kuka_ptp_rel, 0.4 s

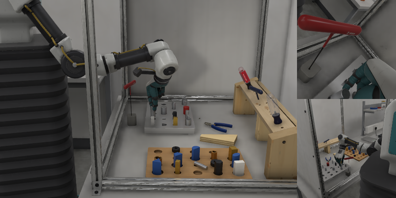R joints 27 9 75 47 -104 -89, 470 -200 855, 1 1 -100, -9 100 1, 6, tips 15 33 124, 15 63 125, 7 45 62, -10 42 56, -22 41 51. Torso joints 439. Base. Camera 170 -1442 1315, 21 92 -32, 97 -22 -1

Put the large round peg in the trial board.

PTP_REL {A1 0.31, A2 0.19, A3 -1.06, A4 0.38, A5 0.30, A6 -0.45}
GRIP(0.0)
